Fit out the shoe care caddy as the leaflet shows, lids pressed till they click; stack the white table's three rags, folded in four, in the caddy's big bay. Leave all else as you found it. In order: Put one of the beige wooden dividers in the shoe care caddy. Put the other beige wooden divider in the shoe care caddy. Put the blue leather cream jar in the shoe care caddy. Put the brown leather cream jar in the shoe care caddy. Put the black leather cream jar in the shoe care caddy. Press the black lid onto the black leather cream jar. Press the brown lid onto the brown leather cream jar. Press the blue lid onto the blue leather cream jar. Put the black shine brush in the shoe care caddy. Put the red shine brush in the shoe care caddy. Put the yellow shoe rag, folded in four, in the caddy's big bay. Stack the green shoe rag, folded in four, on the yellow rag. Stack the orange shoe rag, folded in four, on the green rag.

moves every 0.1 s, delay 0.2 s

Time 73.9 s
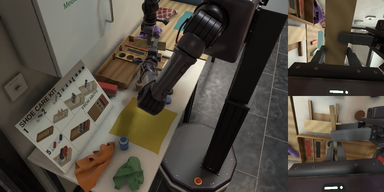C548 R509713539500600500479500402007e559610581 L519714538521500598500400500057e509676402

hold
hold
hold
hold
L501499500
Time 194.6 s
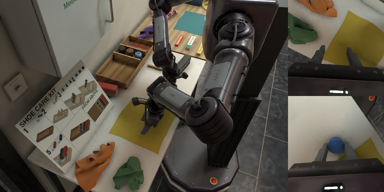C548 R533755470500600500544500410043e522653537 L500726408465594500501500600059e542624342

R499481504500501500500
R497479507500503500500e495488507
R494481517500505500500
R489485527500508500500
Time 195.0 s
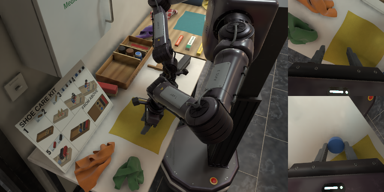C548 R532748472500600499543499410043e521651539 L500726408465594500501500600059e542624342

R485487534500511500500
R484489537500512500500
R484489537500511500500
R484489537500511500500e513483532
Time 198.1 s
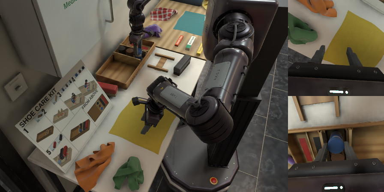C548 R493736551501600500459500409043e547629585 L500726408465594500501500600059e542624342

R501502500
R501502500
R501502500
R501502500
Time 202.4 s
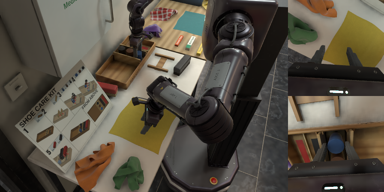C548 R493741551501600500459500409050e546632584 L500726408465594500501500600059e542624342

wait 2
R501499499
R501496499
R502490500
R503485500500499500504
R508483498500497500500
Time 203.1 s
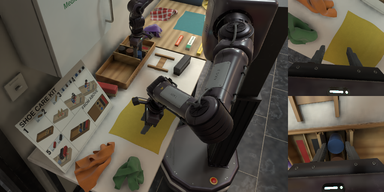C548 R493740551501600500459500409050e546632584 L500726408465594500501500600059e542624342

R513484497500494500500
R519488496500490500500
R524493496500487500500
R528495495500486500500
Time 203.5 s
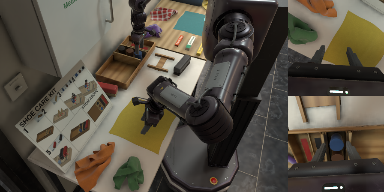C548 R496733550501600500463500407054e550629586 L500726408465594500501500600059e542624342

R528495495500485500504
R528496495500485500500
R528497495500485500500e513494506
R527498495500485500500
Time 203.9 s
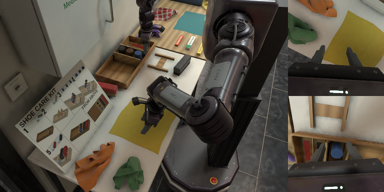C548 R507730548500600500484500401058e557627590 L500726408465594500501500600059e542624342

R524498495500486500500
R523500495500486500500
R522501496500486500505
R522502496500487500500
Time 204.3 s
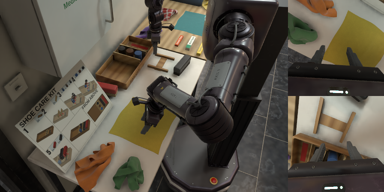C548 R518729546500600500507500400058e564625593 L500726408465594500501500600059e542624342

R522502496500487500500
R522502495500486500500
R521501495500487500497
R521501496500487500500
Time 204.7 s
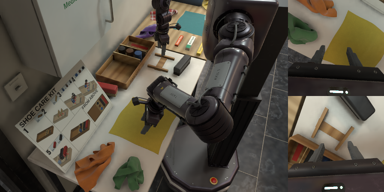C548 R528730544500600500528500404063e569625594 L500726408465594500501500600059e542624342

R522502496500486500500
R522502496500486500507
R521501496500487500500
R522501496500487500500
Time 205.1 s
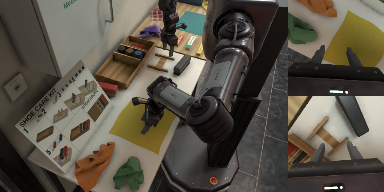C548 R537731542500600500548500412060e574624595 L500726408465594500501500600059e542624342

R522502495500487500500
R522502495500486500500
R521501496500486500504
R521502496500487500500
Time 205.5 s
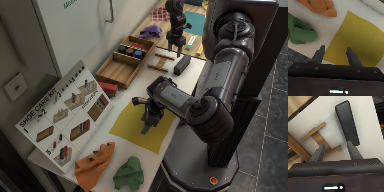C548 R547732540500600500565500424060e579624596 L500726408465594500501500600059e542624342

R520503496500488500497
R517506497500490500500
R512510498500493500500
R507513499500496500500
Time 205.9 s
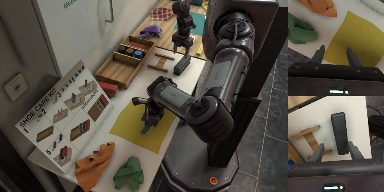C548 R555733538500600500579500439064e584623596 L500726408465594500501500600059e542624342

R503513499
R501508500
R500503500
hold
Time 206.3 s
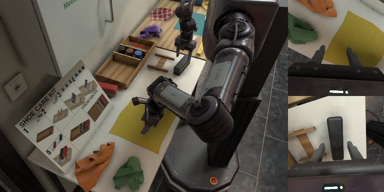C548 R559738538500600500583500445061e583625596 L500726408465594500501500600059e542624342

hold
hold
R501500500
R501502500
R501506499
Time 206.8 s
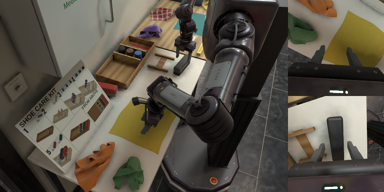C548 R559739538500600500583500445061e582625596 L500726408465594500501500600059e542624342

R501509498500499500500
R500512498
R501514499
R501513499
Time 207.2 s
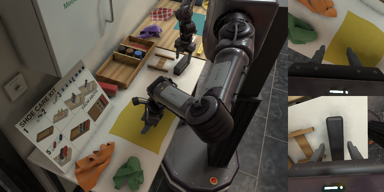C548 R559742537500600500584500445061e580627596 L500726408465594500501500600059e542624342

R501510500
R501506500
R501503500
hold
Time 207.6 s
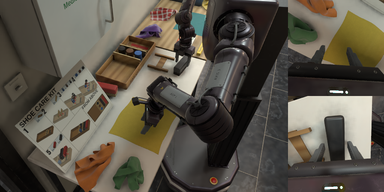C548 R559747537500600500584500445061e577630595 L500726408465594500501500600059e542624342

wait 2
R501499500500500500493
hold
R501500500500500501493
hold
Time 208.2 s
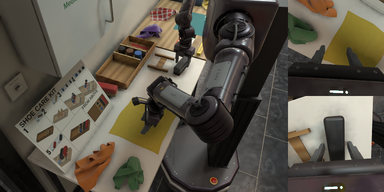C548 R559748537500600500584500445061e577630595 L500726408465594500501500600059e542624342

R501499500500500500493
R500499499500500500493
hold
R501500500500500500493
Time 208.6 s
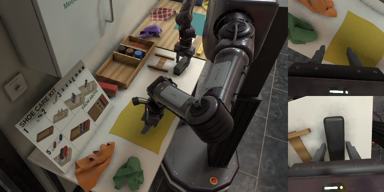C548 R559748537500600500584500445054e577630595 L500726408465594500501500600059e542624342

R501500500500500500493
hold
R501500500500500500493
hold
R501499500
R501499500500500500493
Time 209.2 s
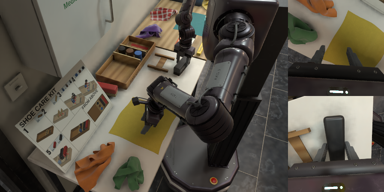C548 R559748537500600500584500445047e577630595 L500726408465594500501500600059e542624342

hold
R501499500500500500493
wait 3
R501497500
R500490501500501500500
R499483502500502500500
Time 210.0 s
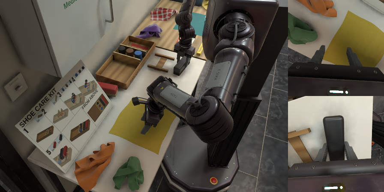C548 R559748537500600500584500445043e577630595 L500726408465594500501500600059e542624342

R499478501500503500500
R498477502500504501500
R496479505500506500500
R493483507500509500500
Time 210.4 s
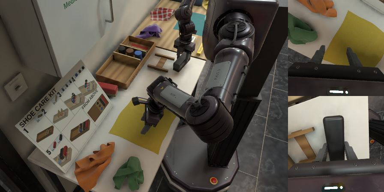C548 R558740538500600500582500442043e581627596 L500726408465594500501500600059e542624342

R490487509500512500500
R487490510500515500500
R486492511500516500500
R486493511500516500500
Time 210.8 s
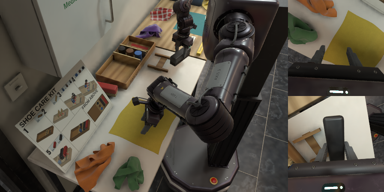C548 R554733541500600500572500430043e586623596 L500726408465594500501500600059e542624342

R486492511500516500500
R486492511500516500500
R486492511501516500500
R486492512501516500500
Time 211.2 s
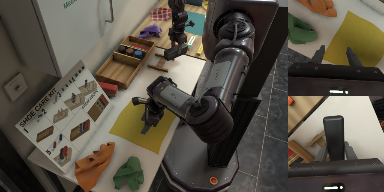C548 R547730546500600500552500414043e587621597 L500726408465594500501500600059e542624342

R484493511500516500500
R482494512500516500500
R479496513500516500500
R476497514500516501500
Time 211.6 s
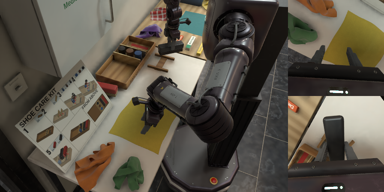C548 R540727551500600500528500404043e586621597 L500726408465594500501500600059e542624342

R475497514500516501500
R475497514500516500500
R475498513500516500500
R475498513500516500500e482499499
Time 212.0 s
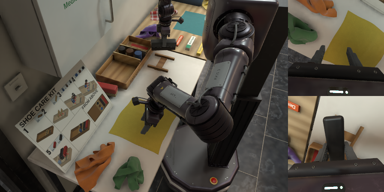C548 R529726558500600500504500400043e583621597 L500726408465594500501500600059e542624342

R474497514500516501500e482500497
R473497514501516501500
R476499513500514500500
R474499514500512500500
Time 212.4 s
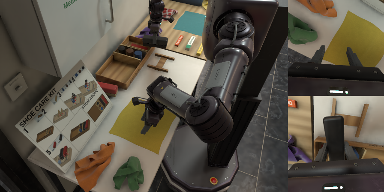C548 R517726564500600500478500402043e576622596 L500726408465594500501500600059e542624342

R472500514500509500500
R470501513500506501500
R470502512501503501500
R471503511501501500500
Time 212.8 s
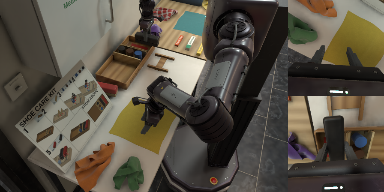C548 R504726571500600499462500407043e568623594 L500726408465594500501500600059e542624342

R474502510500501500500
R479501509e481500492
R488500506501501501500
R495499502
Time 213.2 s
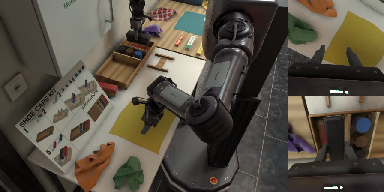C548 R492728576500600500460500408043e558626591 L500726408465594500501500600059e542624342

hold
R501499500500500500500
hold
hold
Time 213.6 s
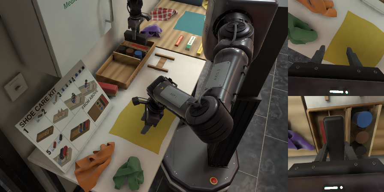C548 R489728577499600500459500409043e555625590 L500726408465594500501500600059e542624342

R501500499
R501502499
R501507500
R501511499
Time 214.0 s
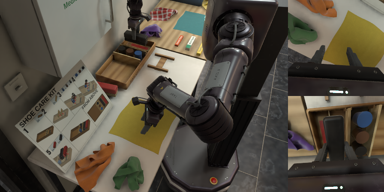C548 R489729577500600500459500409043e555626589 L500726408465594500501500600059e542624342

R500513499
R499513499
R501513499
R501512499
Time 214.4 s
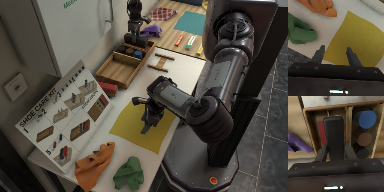C548 R489734577500600500459500409043e553628588 L500726408465594500501500600059e542624342

R501511499
R501510498
R500508498
R500506497
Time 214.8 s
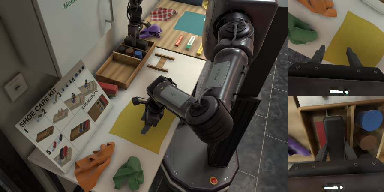C548 R489740576500600500459500409043e551630587 L500726408465594500501500600059e542624342

R500505498
R500505499500501500500
R501503499
R501501499
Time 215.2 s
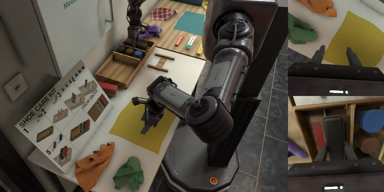C548 R488743576500600500459500409043e550632586 L500726408465594500501500600059e542624342

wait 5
R501498499
hold
hold
hold
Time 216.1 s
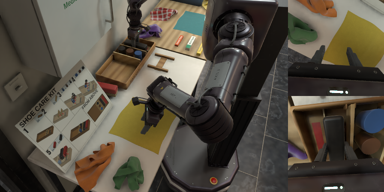C548 R488744575500600500459500409043e549633585 L500726408465594500501500600059e542624342

R501499499
R501500499
hold
R501500500
R501501500
R501501500
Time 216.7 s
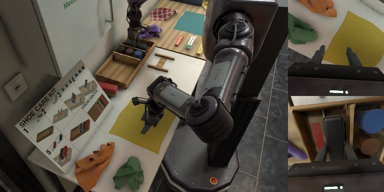C548 R488744575500600500459500409043e549633585 L500726408465594500501500600059e542624342

R501501500
R501501499
hold
R501500500
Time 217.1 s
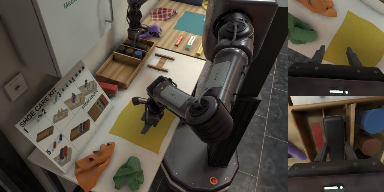C548 R488745575500600500459500409043e549634585 L500726408465594500501500600059e542624342

R501501500
R501501500
R501501500
hold
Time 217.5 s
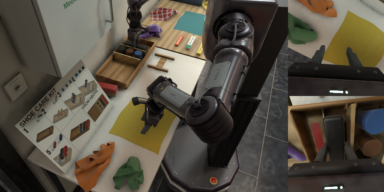C548 R488746575500600500459500409043e549634585 L500726408465594500501500600059e542624342

R501501499
hold
R501499500
hold
hold
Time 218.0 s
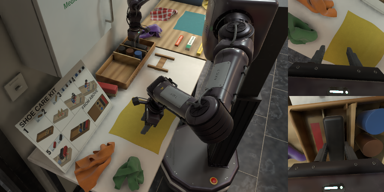C548 R488746575500600500459500409043e549634584 L500726408465594500501500600059e542624342

hold
hold
hold
R501499499500500500514
R501499500500500500504
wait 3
